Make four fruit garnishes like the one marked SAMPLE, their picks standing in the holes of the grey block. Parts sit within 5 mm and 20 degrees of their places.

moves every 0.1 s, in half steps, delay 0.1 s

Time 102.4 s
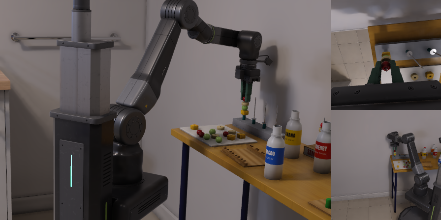C513 R583605775500600500540500408020e512521721

hold
R498500499
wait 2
R498498499500500500515
R498498499500500500510
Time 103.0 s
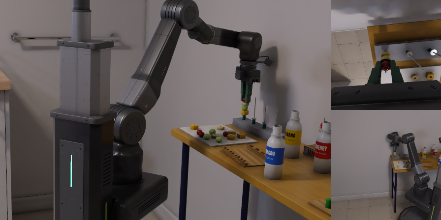C513 R583606775500600500540500408020e513521721

hold
hold
hold
hold
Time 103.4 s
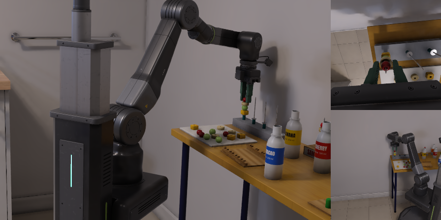C513 R583606775500600500540500408030e513521721

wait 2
R487496494
R474494488
R460492482
R448496474500498500504
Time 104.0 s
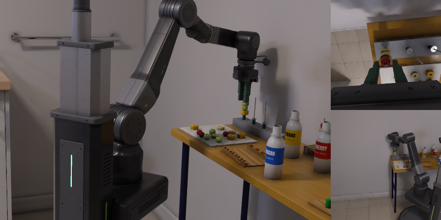C513 R579605773500600500540500408030e509518718

R435500468
R425506465500496500500
R416516461500494500500
R409524457500494500500
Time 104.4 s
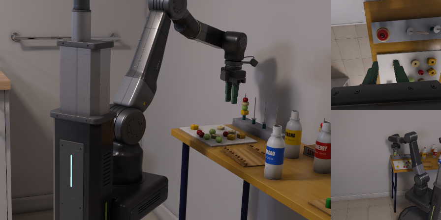C513 R563607766500600500543500410034e499511710

R406528454500494500500
R408530454500494500500
R415532458500494500500
R424534463500494500500
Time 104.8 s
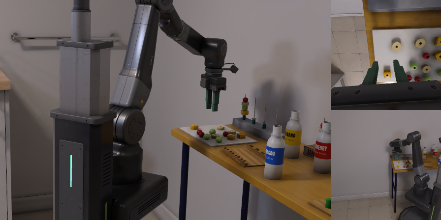C513 R544614757500600500547500412034e489505702

R439534469
R452532474499496502500
R467532484
R480532490
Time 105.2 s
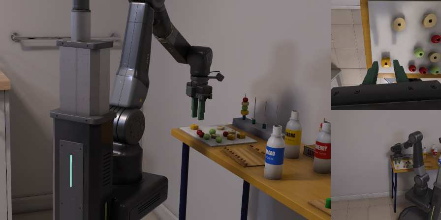C513 R534621751500600500550500413034e485504699

R490534496
R497534498
R500526500
R500516500
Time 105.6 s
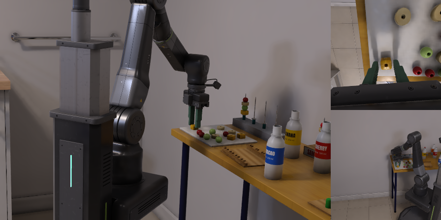C513 R533628751500600500549500413034e487505703

R498508499
R498504499
hold
hold
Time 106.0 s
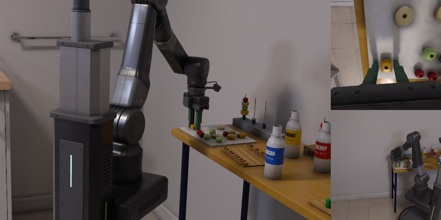C513 R533629751500600500549500413034e487505704

hold
hold
R501498498500500500494
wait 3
R498500499501500498494
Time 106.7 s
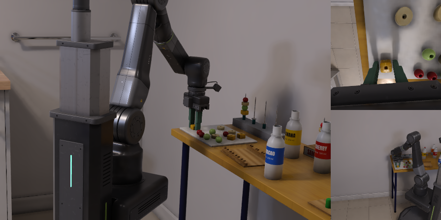C513 R533629751500600500549500413025e487505704

R498500499501500498494
R499500497500500500494
hold
R498500499500500500494
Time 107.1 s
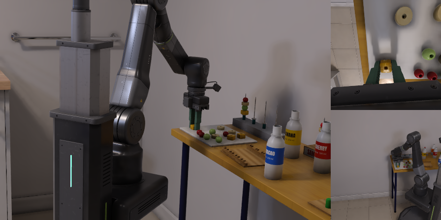C513 R533629751500600500549500413024e487505704

hold
hold
hold
R500488500
R498474499
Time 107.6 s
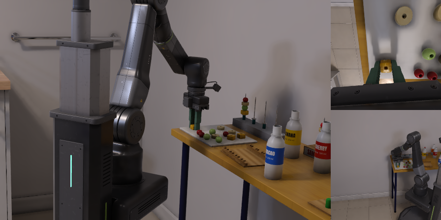C513 R533628751500600500549500413024e487505703

R498460499
R501454498
R512448500500502500500
R527446503
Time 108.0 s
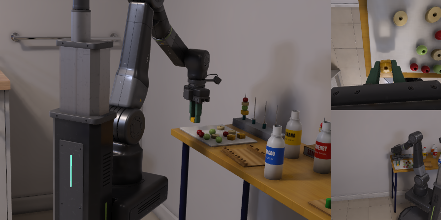C513 R534619751500600500549500413024e484503698

R546446506500504500500
R564444507500506500500
R581444511
R590446515500504500500
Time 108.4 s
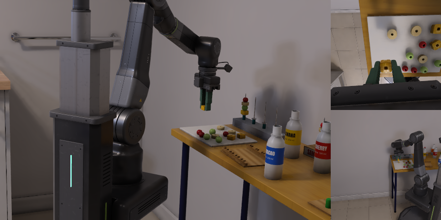C513 R549606753500600500546500411024e487504698

R595450515498504499500
R596454513498504499500
R594462512500504500500
R590472512501504498500
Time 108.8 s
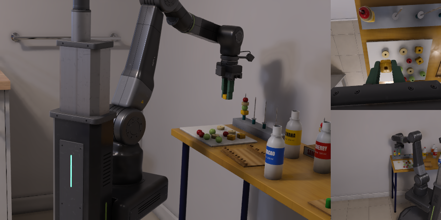C513 R567597756499600500544500410024e498508704

R579484510501504498500
R568492508
R561498508500502500500
R554500508
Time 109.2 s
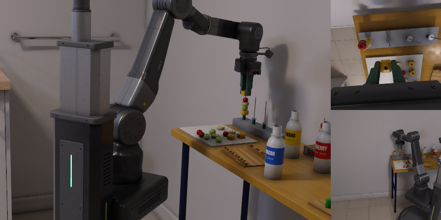C513 R583595758499600500542500409024e508513709

R537500505501502498500
R521500501
R510500499
R507500500
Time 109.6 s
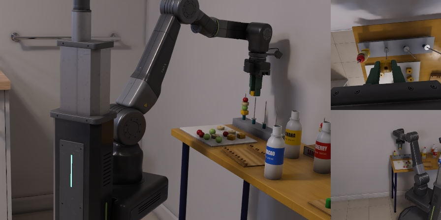C513 R589596759500600500541500409024e512516711

hold
R500498500
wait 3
R498500499
R498502499
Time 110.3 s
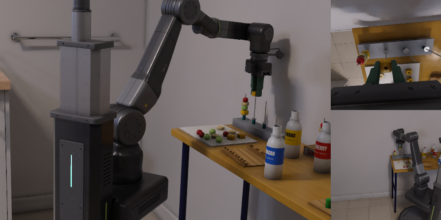C513 R590596759500600500541500409024e513516712

R498506499
R497510498
R497512498
R498514499
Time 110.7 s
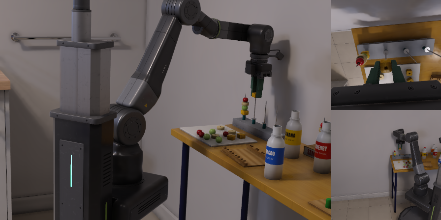C513 R590598759500600500541500409024e513517712

R500520500
R498528499
R498532499
R498532499
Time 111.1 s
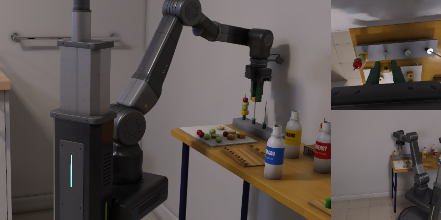C513 R590604759500600500541500409024e514518713

R497530501
R496530500
R497530498
R498530499
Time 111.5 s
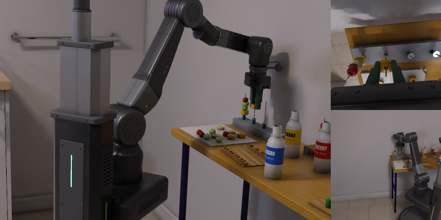C513 R590610759500600500541500409024e516519714

R498530499
R497530498
R497520498
R498510499
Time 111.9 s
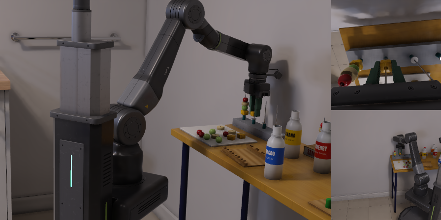C513 R590617759500600500541500409024e517520715

hold
R497502501
hold
hold
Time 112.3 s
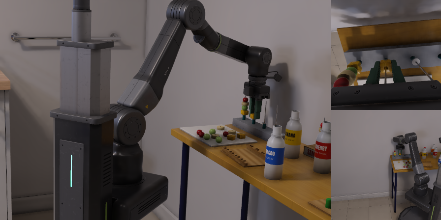C513 R590618759500600500541500409024e517521716

R498498499500502500515
R498498499500502500510
hold
hold
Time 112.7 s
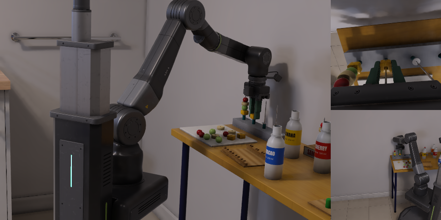C513 R590618759500600500540500408038e517521716

hold
hold
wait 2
R489494495
R476490489
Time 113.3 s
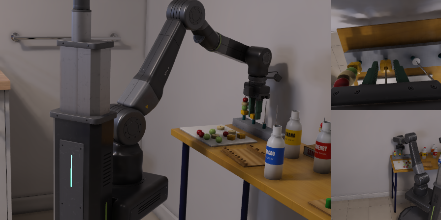C513 R589618759500600500540500408034e517520715

R461484483
R453484477500498500500
R443490471500486500500
R436496467500476500500
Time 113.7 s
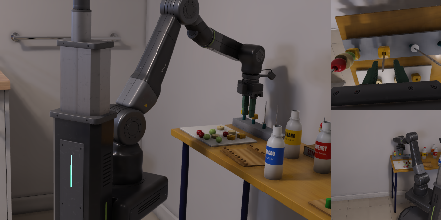C513 R580616754500600500544500410034e510515710

R429498459500470500500
R425500455500468500500
R424502452500468500500
R425504450497470501503
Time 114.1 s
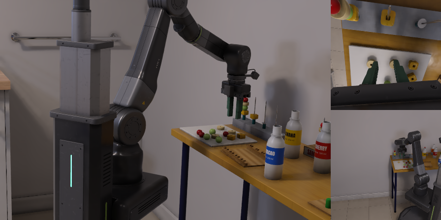C513 R563616744500600501565500424034e499508702

R431504452497470501500
R440504460500470500500
R450510466500474500496
R459520474500482500500
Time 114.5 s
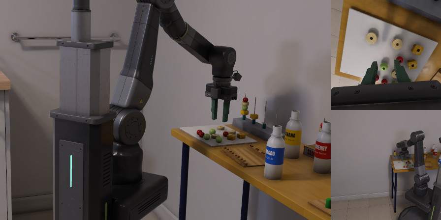C513 R551618736501600500579499439037e490503695

R473528483499488502500
R485534490499492502506
R493536496
R497532498
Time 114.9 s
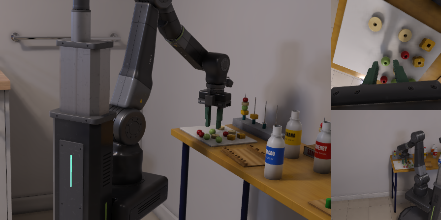C513 R548624734500600500582500443033e491504696

R498522499
R498514499
R498508499
hold
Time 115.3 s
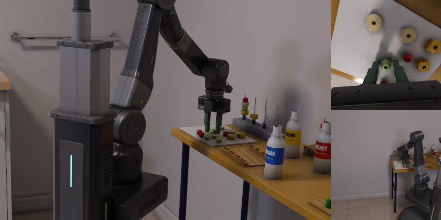C513 R548628734500600500582500443033e493505698

R499502502
hold
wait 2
R499498497
R501498498500500500494
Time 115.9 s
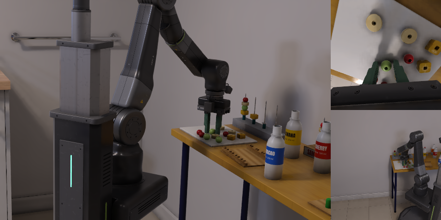C513 R548629734500600500582500443033e493505698

hold
hold
hold
R498500499500500500494
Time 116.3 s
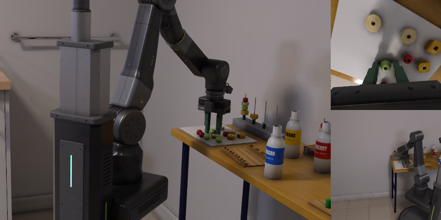C513 R549629734500600500582500443027e493505698

hold
R498498499501500498494
hold
R498498499500500500494
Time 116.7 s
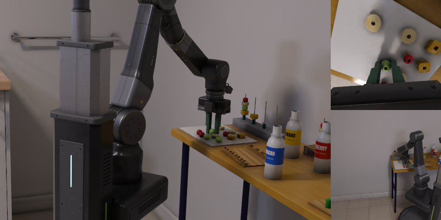C513 R548628734500600500582500443023e493505698

hold
hold
R498488499
R498474499
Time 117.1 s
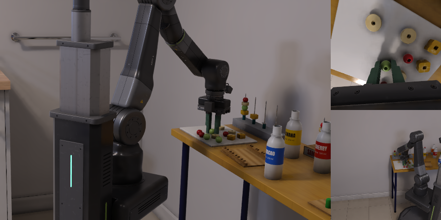C513 R548628734500600500582500443023e493505698

R500460500
R502452501500504500500
R511446505500514500500
R525440513500522500500
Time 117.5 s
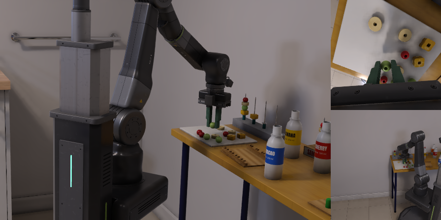C513 R549618734500600500579500439023e489503693

R543436525500526500500
R559432537500526500500
R571434545500528500500
R578438549500528500500
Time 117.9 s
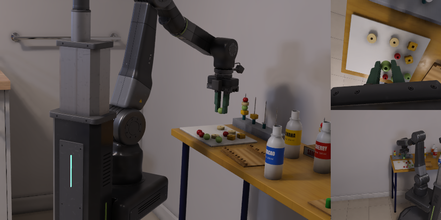C513 R559606740500600500568500427023e492504696

R579448548500526500500
R577460546500526500500
R569476541501524498500
R560488536501520498500
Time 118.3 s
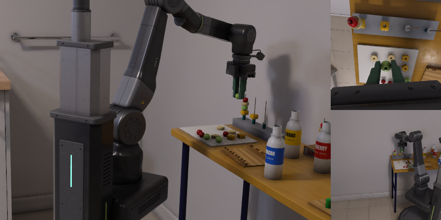C513 R576596751500600500552500414023e503509704

R553498531500516500500
R547502530500512500500
R534502521501508498500
R519500512501504498500
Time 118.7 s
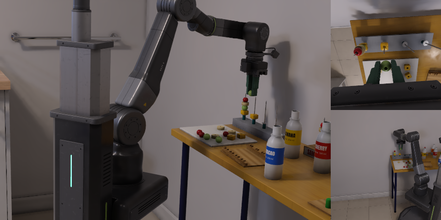C513 R587595757500600500542500409023e511515710

R508500505
R505500503500502500500
R502500501
R500498500
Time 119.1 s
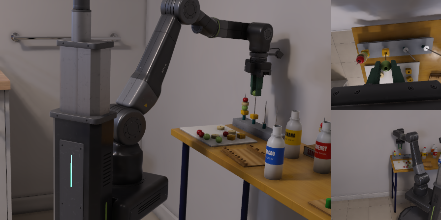C513 R590596759500600500540500408023e513516712

hold
hold
R497498501
hold
hold
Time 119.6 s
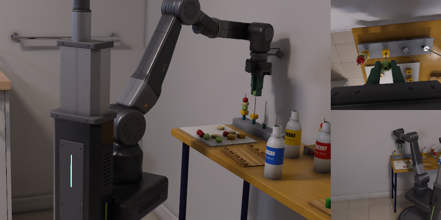C513 R590596759500600500540500409023e513516712

hold
R498500499
R499502497
R499506497
R498508499
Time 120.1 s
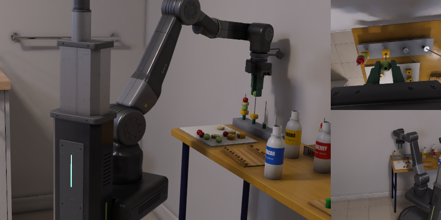C513 R590597759500600500540500409023e513517712

R498512499
R498514499
R498522499
R497528501
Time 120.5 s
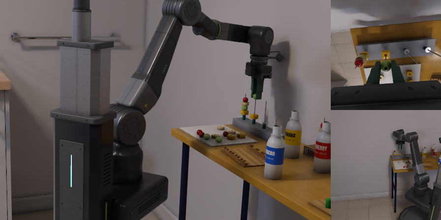C513 R590601759500600500540500409023e514517712

R497530501
R497530498
R497530498
R498528499
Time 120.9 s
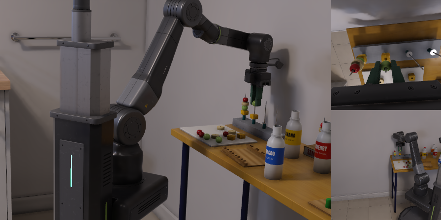C513 R590608759500600500540500409023e515518714

R498528499
R499526497
R498518499
R498510499
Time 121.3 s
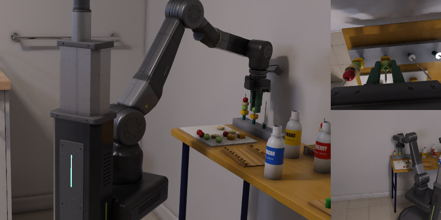C513 R590613759500600500540500409023e516520715

R496504500
R497502498
hold
hold
